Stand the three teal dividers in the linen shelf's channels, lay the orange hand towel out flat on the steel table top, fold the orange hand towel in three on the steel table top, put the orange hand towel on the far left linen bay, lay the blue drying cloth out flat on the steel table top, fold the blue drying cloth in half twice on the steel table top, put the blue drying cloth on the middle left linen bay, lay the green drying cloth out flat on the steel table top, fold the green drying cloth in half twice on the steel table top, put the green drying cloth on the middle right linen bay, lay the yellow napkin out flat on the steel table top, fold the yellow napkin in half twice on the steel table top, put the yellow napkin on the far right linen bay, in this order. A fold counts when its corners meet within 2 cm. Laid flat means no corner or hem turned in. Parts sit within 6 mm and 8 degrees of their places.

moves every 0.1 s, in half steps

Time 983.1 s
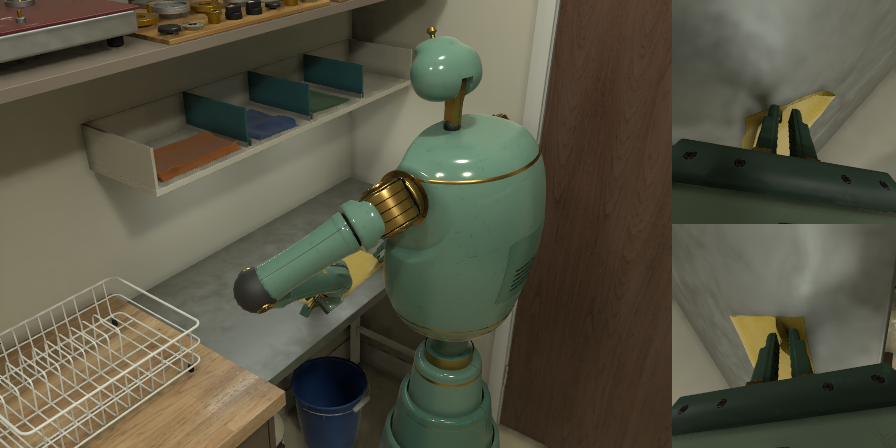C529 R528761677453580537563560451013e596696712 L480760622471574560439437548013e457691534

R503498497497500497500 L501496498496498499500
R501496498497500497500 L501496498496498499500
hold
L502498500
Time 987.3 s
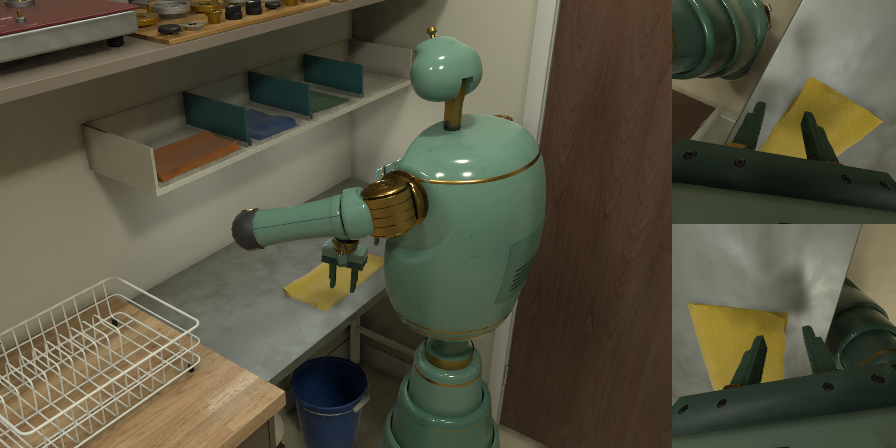C529 R533749677496600500596504471050e591679720 L502750623495600504405494529049e452677572

R475490523498464500500 L527490532502464500500
R475492523498464500500 L527492534502466500503
R474496521498466499500 L530494536502466500500
R472498522500466498500 L528496538504466499500
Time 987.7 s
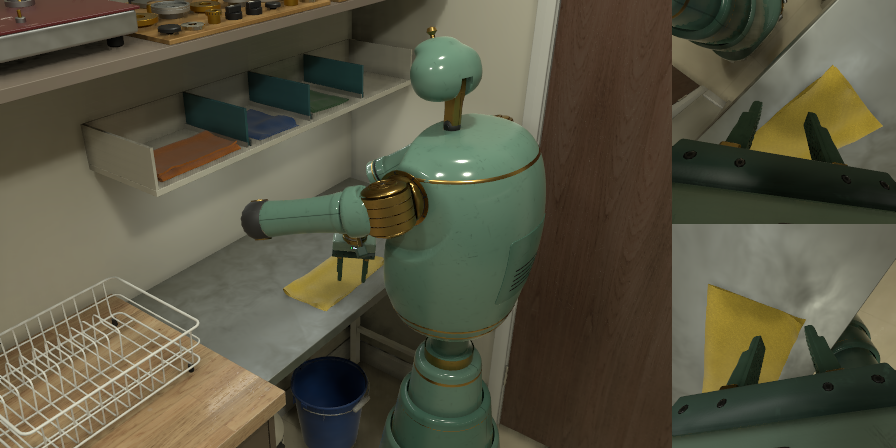C529 R527748682497600497600503497050e590677721 L508748630494600504400494503052e456677583

R469498522500466500500 L529500542504466499500
R465500525498464500505 L530502546504466499500
R464502528498464500500 L531500550502466501500
R462502528498466500497 L532500554502466500500
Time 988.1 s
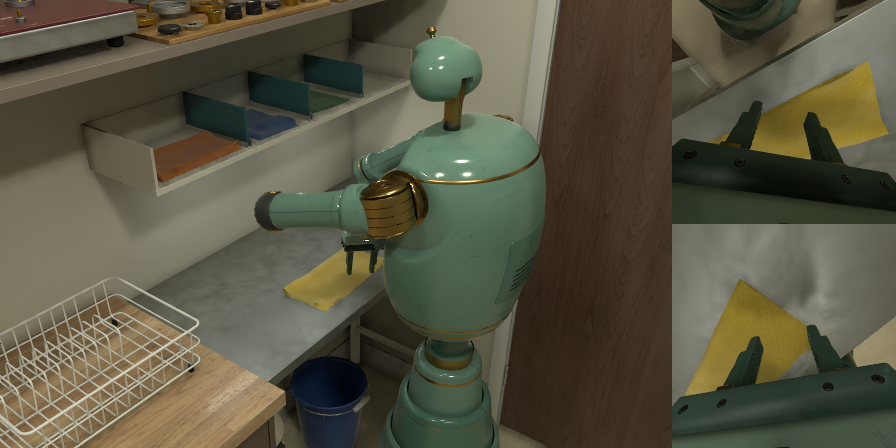C529 R519748688499600495597503524053e585677720 L515749641492600504403493477052e462677594

R462502528498466500500 L531500558504466499500
R463502526498466500500 L531502558504466499500
R464504522500466500500 L531504558504466501500
R470506520500466500500 L529506559504466501500
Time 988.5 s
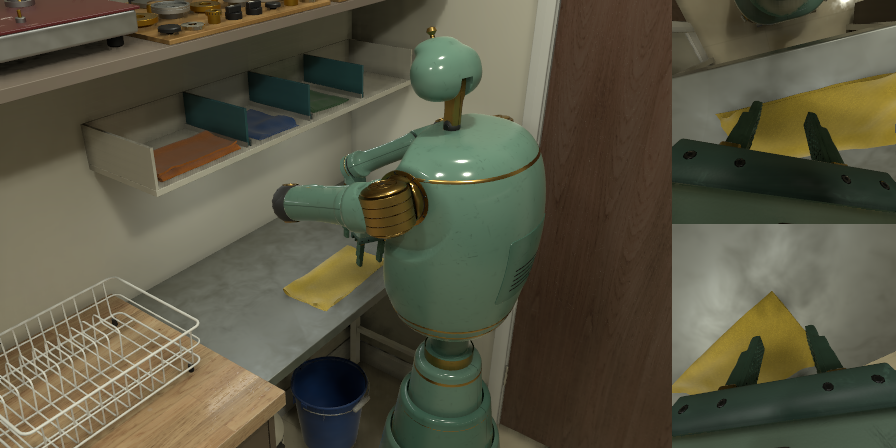C529 R511749693501600494588502548052e579678718 L521749654491599504413494452052e471678605

R475508515498464500500 L529506557504466499500
R480508509498466500500 L528508555504466499500e547514531
R486510503500468500500 L527510555504468499500
R495514497500472500500 L524514554504472499500
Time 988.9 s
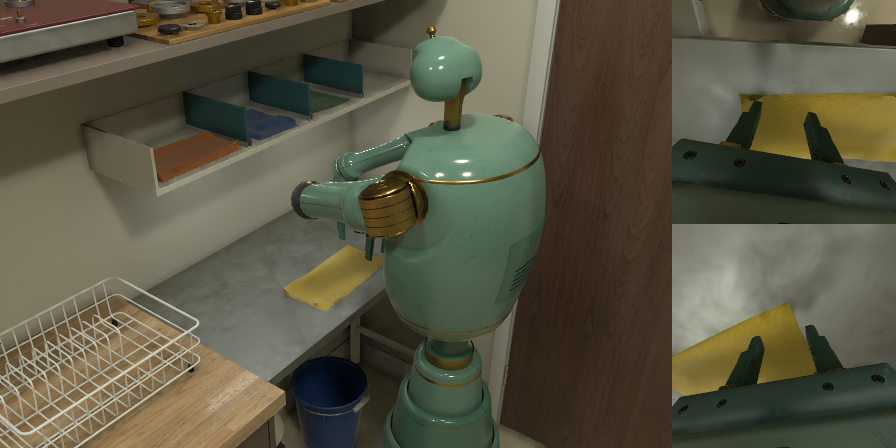C529 R507752695503600493573503569052e575680716 L527752666491599504427496432052e482680613

R499520494500476500500 L519520549504476501500
R499522494500480500500 L513522544504480501500
R499520494500484500500 L507520535502486500500
R499514494500490500500 L504516524502492500500
